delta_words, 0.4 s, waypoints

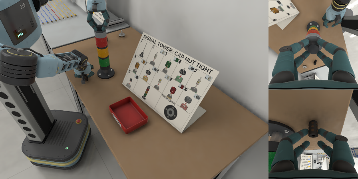R -279 651 805, -11 82 56, -98 0 -20, 21, tips 18 -19 131, 19 19 131, -19 19 131, -19 -18 131. L -170 397 853, 0 100 0, -100 0 -6, 20, tips 19 18 131, 19 -18 131, -19 -18 131, -19 17 131. Base. Camera 691, 0 70 72, 100 0 0

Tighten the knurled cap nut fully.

R down 2 near 1 tipaway 0 open 1t500500500i500500500m500495500r500506500 L left 1 up 1 ccw 60 close 2t500500500i500502500m500501500r500500500 B500500500
